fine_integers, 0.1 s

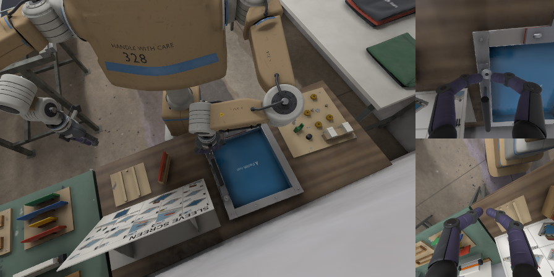R 260 -313 161, 0 0 -100, 20 98 0, 4, tips 0 -11 146, 0 10 146. L 281 130 67, 0 1 -100, -27 96 1, 12, tips 0 18 130, 0 -11 131. Base. Camera 575 165 836, -41 -5 -91, 3 100 -7
26007,-31273,16083,-3232,-31247,20,448,0,-1095,14638,0,1012,14632,28129,12954,6707,4226,-31111,-86,1243,0,1846,13009,0,-1058,13054,0,0,0

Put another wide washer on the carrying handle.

25992,-31201,16105,-3226,-31245,26,476,0,-1092,14642,0,1047,14646,28157,12592,6089,4243,-31173,-14,0,0,1284,12701,0,-264,12620,-7,17,-3
